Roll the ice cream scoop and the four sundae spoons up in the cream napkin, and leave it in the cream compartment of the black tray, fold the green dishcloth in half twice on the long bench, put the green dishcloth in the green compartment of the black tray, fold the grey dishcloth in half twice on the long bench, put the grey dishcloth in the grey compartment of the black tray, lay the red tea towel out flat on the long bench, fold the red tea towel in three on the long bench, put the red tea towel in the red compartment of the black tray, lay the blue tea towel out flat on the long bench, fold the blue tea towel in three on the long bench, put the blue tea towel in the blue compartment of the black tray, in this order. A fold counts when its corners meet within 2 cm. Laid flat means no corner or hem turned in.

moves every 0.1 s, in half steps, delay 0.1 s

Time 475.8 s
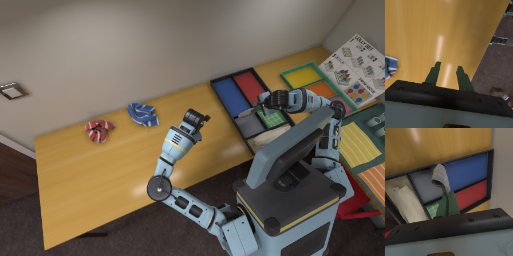C562 R599728406484591539463458583003e680702384 L509735357499600500540500408040e476703290

B507489500
B503494500
hold
hold
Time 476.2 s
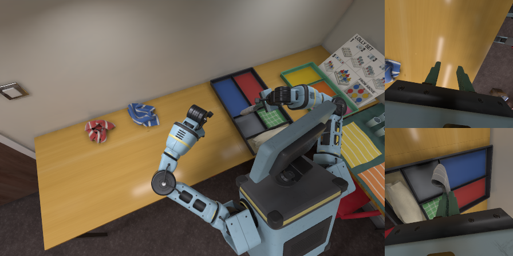C562 R601728410484591539463458583003e684702389 L512736361499600500540500408040e479703295

hold
hold
hold
hold
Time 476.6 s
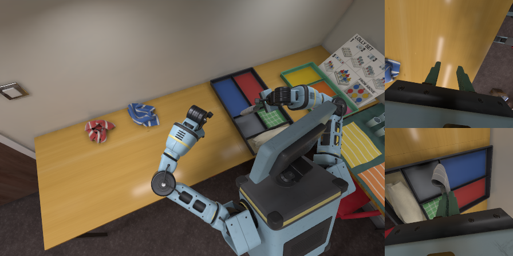C562 R601728410484591539463458583003e684702389 L512735361499600500540500408040e479703295

hold
hold
hold
hold
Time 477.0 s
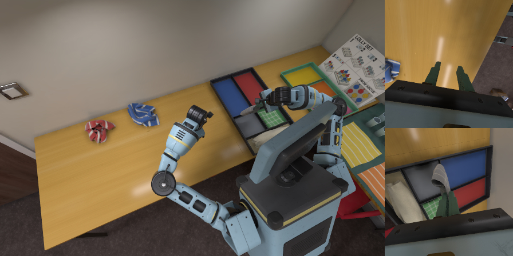C562 R601728410484591539463458583003e684702389 L512735361499600500540500408040e479703295

hold
hold
hold
hold
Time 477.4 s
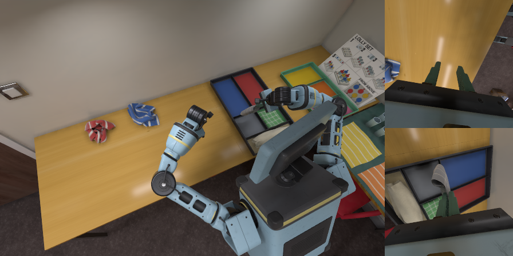C562 R601728410484591539463458583003e684702389 L512735361499600500540500408040e479703295

hold
hold
hold
hold
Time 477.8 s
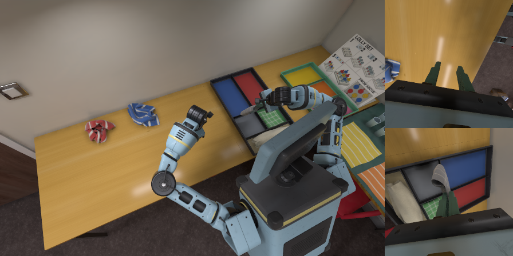C562 R601728410484591539463458583003e684702389 L512735361499600500540500408040e479703295

hold
hold
hold
hold
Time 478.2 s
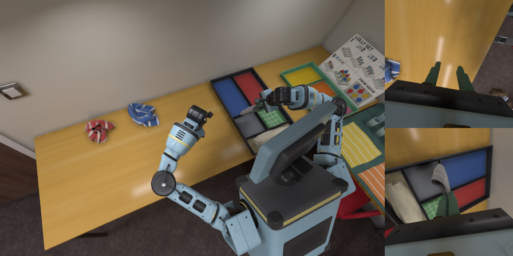C562 R601728410484591539463458583003e684702389 L512735361499600500540500408040e479703295

hold
hold
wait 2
R500508500
R500516500
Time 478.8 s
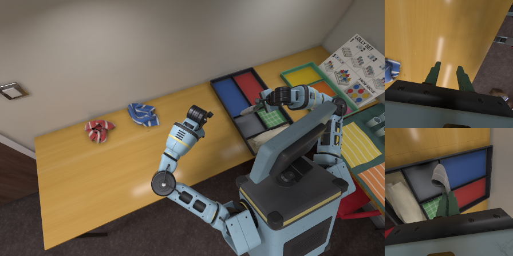C562 R601728410484591539463458583003e684702389 L512735361499600500540500408040e479703295

R501526503
R501532503
R499536502
R497536501
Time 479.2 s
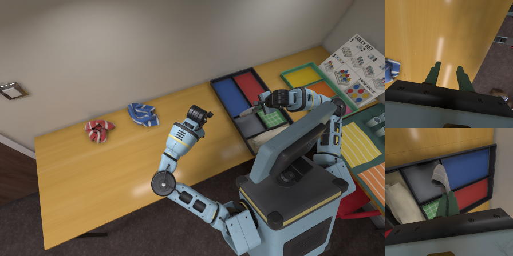C562 R601734410484591539463458583003e685704390 L512735361499600500540500408040e479703295

R497536501
R500538500
R500538500501500503500
R501538498503500503500
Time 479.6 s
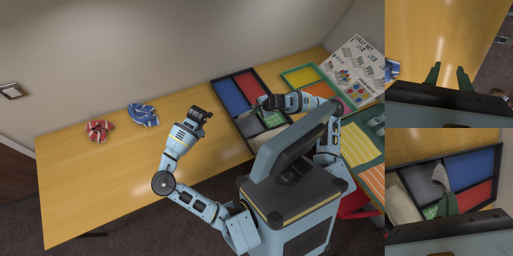C562 R601743411483591539463458583003e685708391 L512735361500600500540500408040e479703295

R503536497506498502500
R504534495507498503500
R503532493507500505500
R504530489507500503500
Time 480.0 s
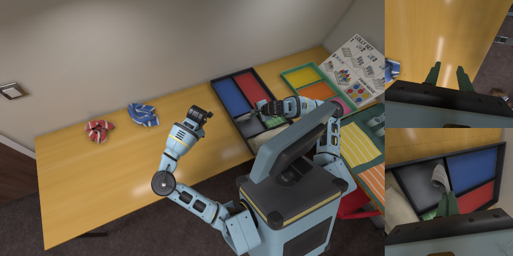C562 R602750410481588543463453580003e688713391 L512735361500600500540500408040e479703295

R507528483509500504500e514506497
R510526480510500506500
R510524480509500505500
R508524479509500504500
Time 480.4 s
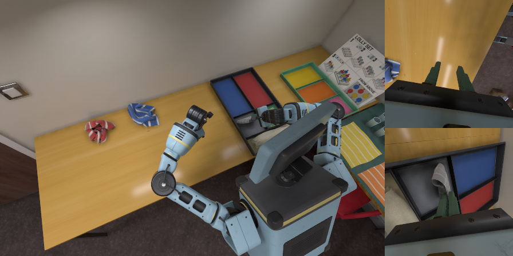C562 R603756406478584549465446577003e691715390 L512735361500600500540500408040e479703295

R508526479
R510528480
R510530480498500499500
R510532480493500497500
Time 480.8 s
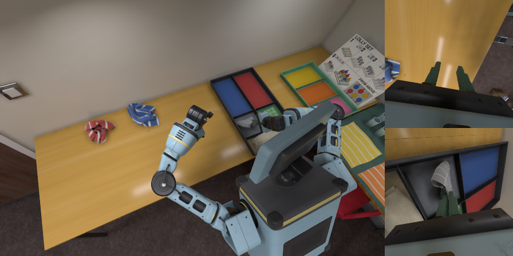C562 R605762402477582552466443575003e693718390 L512735361500600500540500408040e479703295

R510534480489500496500
R509536482489500496500
R507538483488500493500
R505536482486500492500
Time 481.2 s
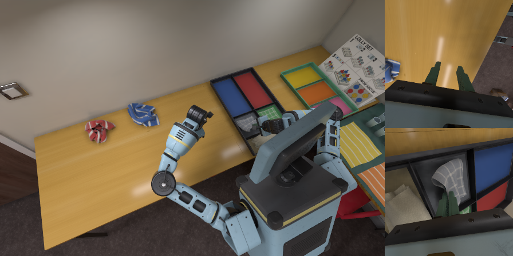C562 R607770398479587545464450579003e694722390 L512735361499600500540500408040e479703295

R503528486485500494500
R504520491489500496500
R502512494
hold
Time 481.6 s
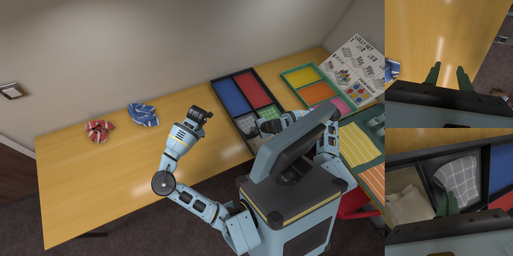C562 R608775395483591537462459583003e693724391 L512735361499600500540500408040e479703295

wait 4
R500502500
hold
hold
hold
R498500506500500500514
R496498511500500500517
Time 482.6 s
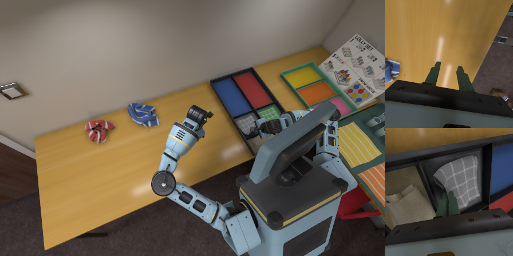C562 R608776395483591537462459583003e693724391 L512735361499600500540500408040e479703295

R496496511e494488500
R496494509e497490501
R499488502e500492500 Le500500500
R503480493
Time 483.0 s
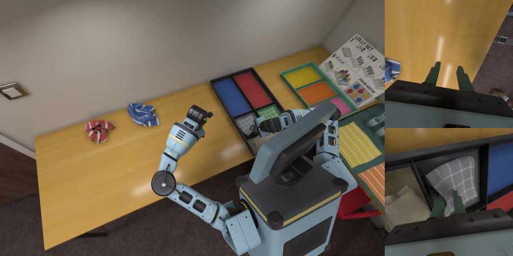C562 R607775397483591538462459583020e692723391 L512735361499600500540500408040e479703295

R504474491
R506482490498500499505
R503478493
R503476493
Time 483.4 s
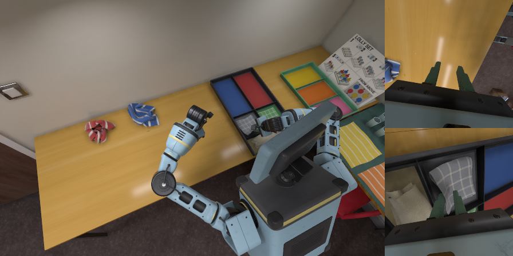C562 R608771395483591537462459583026e693721390 L512736361499600500540500408040e479703295

R503472497496500499500
R503466503491502495504
R503454510484502492500
R501442513480500490503
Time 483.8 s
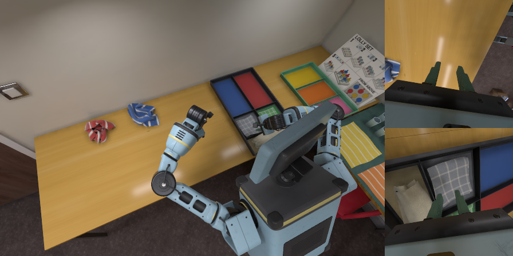C562 R609764395485593534462463585029e693718390 L512735361499600500540500408040e479703295

R500438522479500492500
R502442529479500492503
R504448538480500490500
R505450543480500490503e476474501
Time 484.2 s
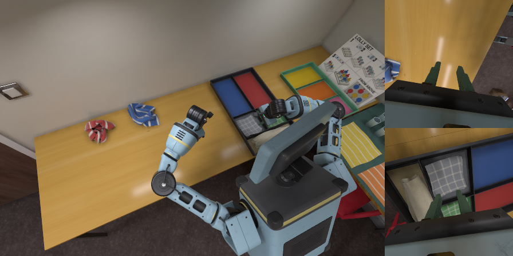C562 R609752399491598520460478589035e690712390 L512735361499600500540500408040e479703295

R506452545480500490500e478474500
R507454542481500493500
R506464534485500494500e477476499
R502476527491500495500e482472497
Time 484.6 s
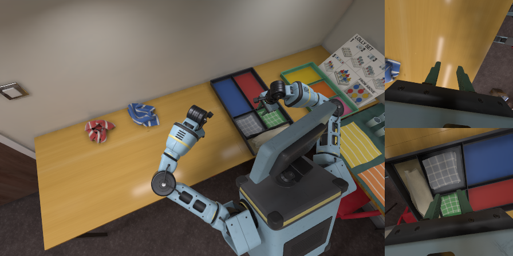C562 R610741409498600504459495591038e684707391 L512735361499600500540500408040e479703295

R501488515497500497500e489480496
R500496504498500499505
hold
hold
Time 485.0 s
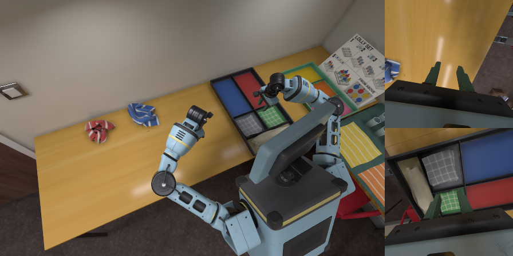C562 R611738412500600499459501591040e681704390 L512736361500600500540500408040e479704295

R500502500502500501497
R500502500
hold
hold
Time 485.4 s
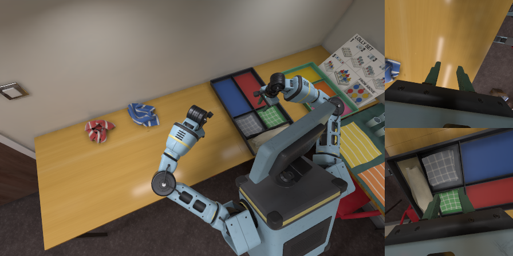C562 R611738412500600500459500591043e682704390 L512735361499600500540500408040e479703295

hold
B500502500
B500505500
B501507500
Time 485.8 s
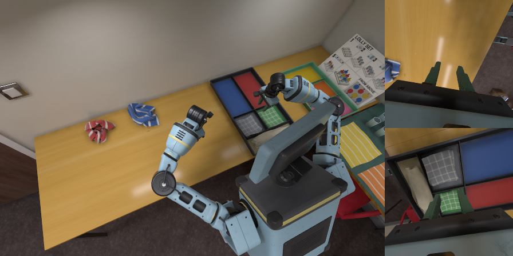C562 R611738412500600500459500591040e682704390 L512735361499600500540500408040e479703295

B501509500
B501511500
B501513500
B502515500
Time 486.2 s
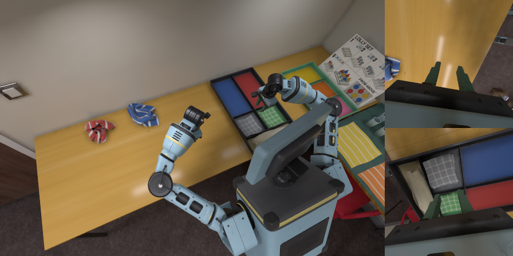C562 R607738411500600500459500591040e678704389 L509735360499600500540500408040e476703294

B502517500
B502519500
B502521500
B503523500
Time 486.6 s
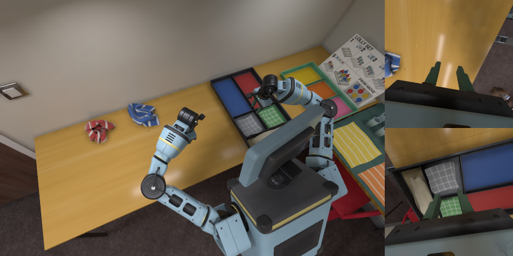C562 R600738409500600500459500591040e671704386 L502735358499600500540500408040e469703292

B503525500
B503527499
B503528499
B503529500
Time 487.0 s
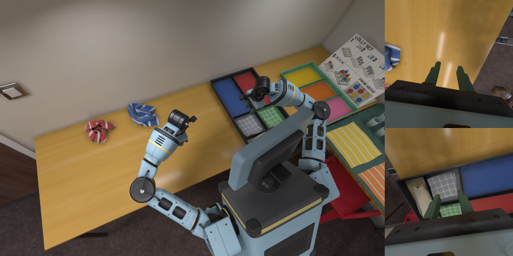C562 R590738406500600500459500591040e661704383 L491735354499600500540500408040e458703289

B504531500
B504533500
B504534500
B504535500
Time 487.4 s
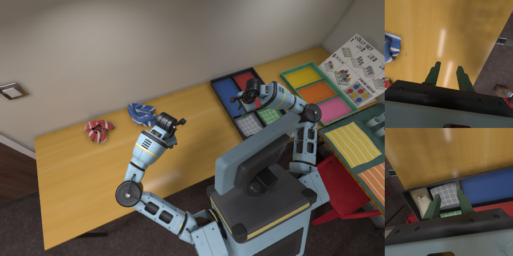C562 R577738401500600500459500591040e648704379 L478735350499600500540500408040e445703285

B504536500
B504537500
B504538500
B504539499
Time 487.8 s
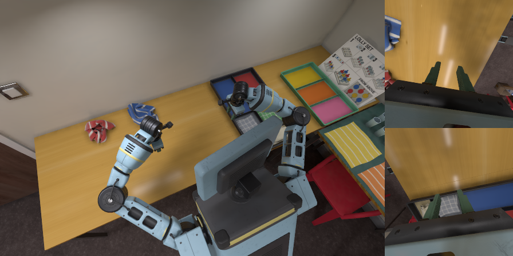C562 R562738397500600500459500591040e633704374 L463735346499600500540500408040e430703280

B504539499
B504539500
B504540500
B505540500
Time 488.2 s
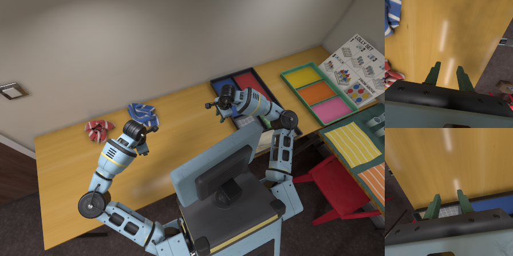C562 R546738391500600500459500591040e617704369 L447735340499600500540500408040e414703275

B505540500
B505540500
B504541500
B504540500
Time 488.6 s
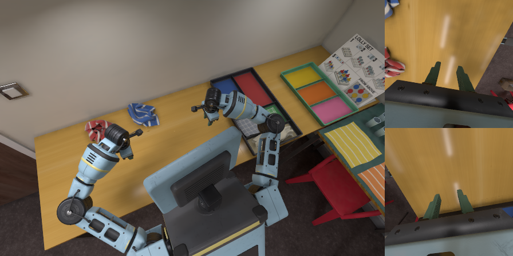C562 R529738386500600500459500591040e600704364 L430735335499600500540500408040e397703270

B504540500
R500500500 B504539499
B504538499
B505538500
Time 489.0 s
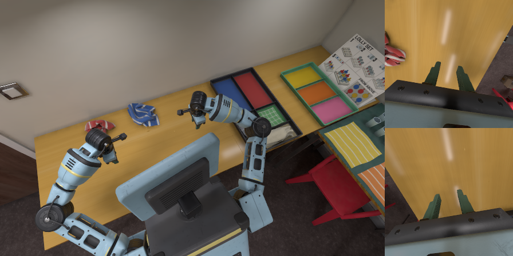C562 R512738381500600500460500591040e583704358 L413735330500600500540500408040e380703264

B505537500
B504536500
B503535500
B503534500
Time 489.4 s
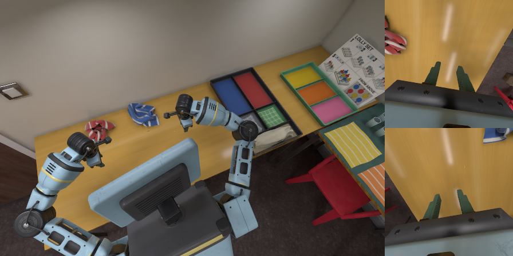C562 R496738376500600500460500591040e568704353 L398736325500600500540500408040e365703260

B504532500
B504531500
B503530500
B503528499
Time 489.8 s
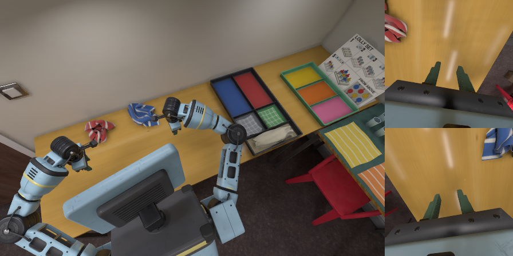C562 R483738372500600500460500591040e554704349 L384735321500600500540500408040e351703255

B503527499
B503525500
B503523500
B502521500
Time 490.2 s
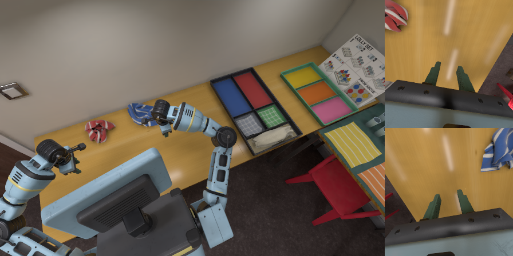C562 R472738368500600500460500592040e543704345 L373735317500600500540500408040e340703252

B502519500
B502517500
B502515500
B501513500
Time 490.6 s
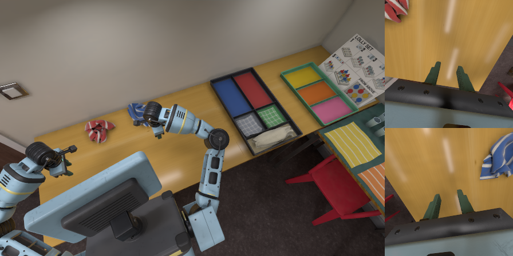C562 R464738365500600500460500592040e535704343 L365735315500600500540500408040e332703249

B501511500
B501508500
B501506500
B500504500
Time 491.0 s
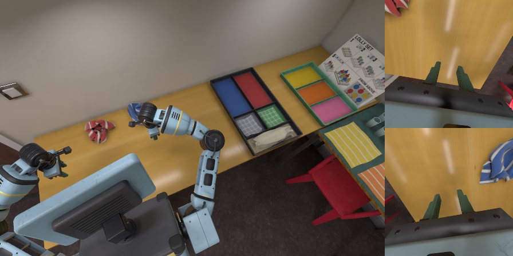C562 R459738364500600500460500592040e530704341 L360735313500600500540500408040e327703248

hold
hold
hold
hold
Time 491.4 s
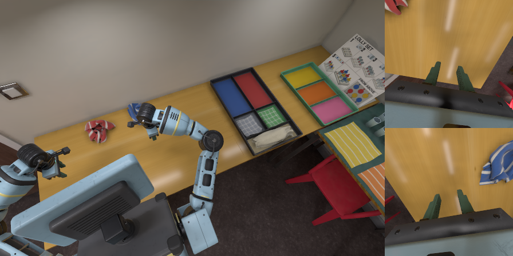C562 R458738363500600500460500592040e529704341 L359735313500600500540500408040e326703247

hold
hold
hold
L496504509504494500500
L491506518509486499500
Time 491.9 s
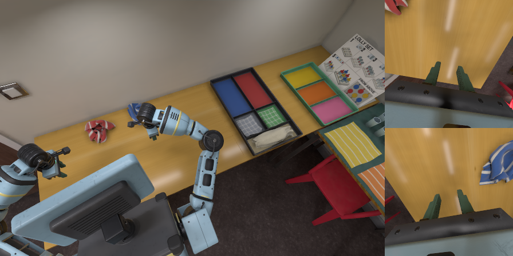C562 R458738364500600500460500592040e529704341 L359735313499600500540500408040e326703248

L485510528513476501500
L481512538517470500503
L481514544519468501500
L481514544519468501495
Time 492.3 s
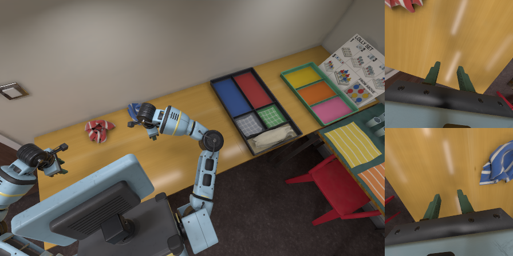C562 R458738364500600500460500592040e529704341 L356737319499600509554508416043e326705247

L479514543519468501500
L479514543519468501500
L479514543519470501500
L481514542520470499500
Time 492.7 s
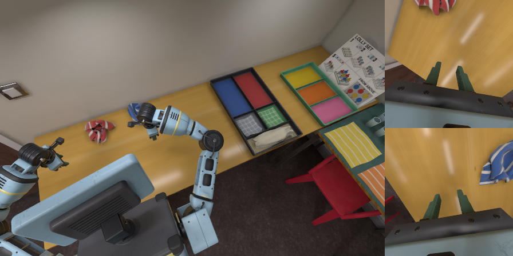C562 R458738364500600500460500592040e529704341 L352740329494597522572519434038e325707248

L486514542520468499500
L488516542517468500497e505498508
L490516541517468500507e508498514
L492516542520470499500
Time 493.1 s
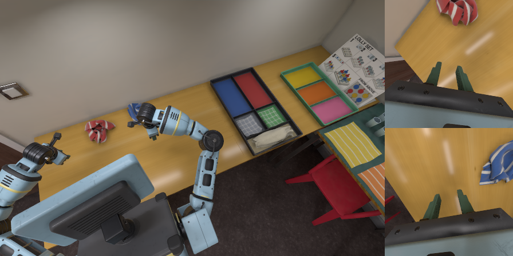C562 R458738364500600500460500592040e529703341 L349744338488594533586526456035e326708250

L493520546521474491500
L493520551522478483500
L496520554523480479500
L500522556525480480503
